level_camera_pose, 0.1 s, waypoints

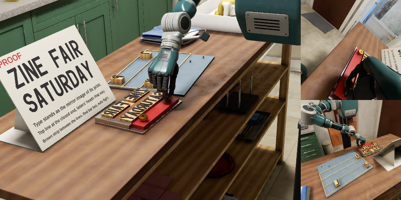R 26 623 1400, 0 100 0, -45 0 -89, 10, tips 15 28 124, 16 62 126, 7 44 69, -10 40 61, -20 39 56. Base. Camera 664, -2 41 91, 100 5 0
R507656600500600500455500411010t500500500i500500500m500500500r500500500l500500500 B500500500

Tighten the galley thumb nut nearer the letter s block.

R507656600500600499433500425000t502518495i503480493m500500497r500500498l500500499
